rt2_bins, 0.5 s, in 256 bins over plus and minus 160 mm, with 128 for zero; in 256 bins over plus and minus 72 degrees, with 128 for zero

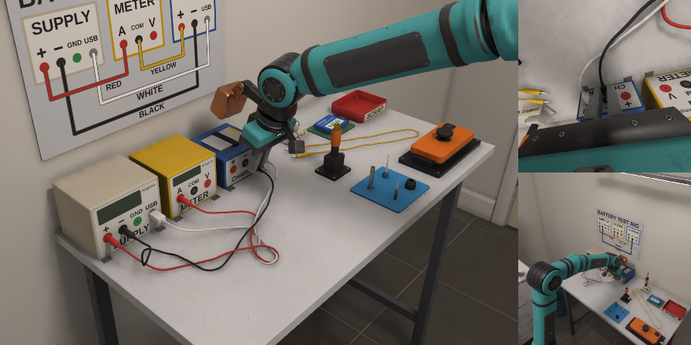R 751 -130 49, 32 -10 -94, 30 95 0, 10. Camera 320 771 658, 36 -77 -53, -90 -43 1

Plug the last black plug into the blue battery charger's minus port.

0 136 125 128 128 128 128 255
